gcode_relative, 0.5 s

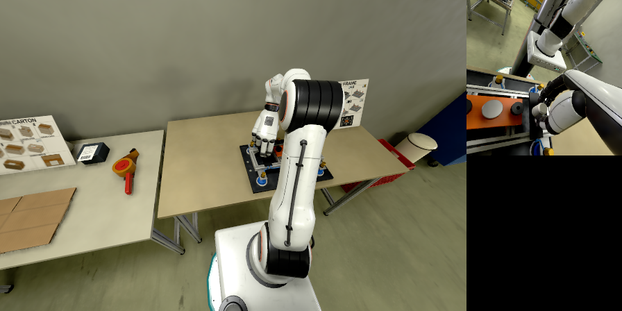R 497 -120 133, 1 0 -100, -88 48 0, 31, tips 21 39 177, 34 91 178, 9 92 178, -15 61 80, -32 59 73. Base. Camera 17 141 725, 62 -12 -78, -19 -98 0

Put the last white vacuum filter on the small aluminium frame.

G91 G1 X0.3 Y1.4 Z1.3 A-0.2 B-0.2 C57.3 S39.0
M100 (thumb) 0.0 1.3 0.0
M100 (index) -1.0 1.9 -0.1
M100 (ring) 1.2 -4.0 9.8
M100 (little) 1.0 -1.5 8.1
